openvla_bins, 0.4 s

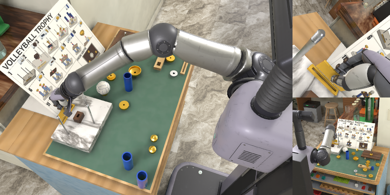R -306 38 908, 0 57 82, -94 -27 19, 0, tips 13 33 104, 19 45 105, 6 45 105, -8 36 47. Base. Camera 866, -1 -56 -83

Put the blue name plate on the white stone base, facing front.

129 129 131 130 125 127 0 128 128 128 128 128 128 128 128 128 128 128 128 128 128 128
